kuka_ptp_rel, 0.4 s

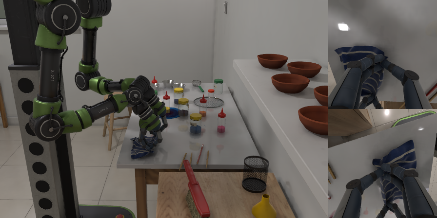R joints -37 -19 120 -26 -71 -132, 353 -61 39, 0 7 -100, -99 14 1, 0, tips 0 -5 143, 12 6 144, -12 6 145. L joints -33 -19 120 -23 -68 -142, 366 79 38, 0 -2 -100, 100 3 0, 0, tips 0 5 142, 12 -5 144, -12 -6 144. Torso joints 618. Base. Camera 507 -1347 728, -7 93 -37, 100 7 -1

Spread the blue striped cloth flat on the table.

R: PTP_REL {A1 5.01, A2 2.79, A3 4.83, A4 7.16, A5 -3.20, A6 -9.59}
L: PTP_REL {A1 2.37, A2 1.98, A3 5.78, A4 2.59, A5 -6.30, A6 -2.43}
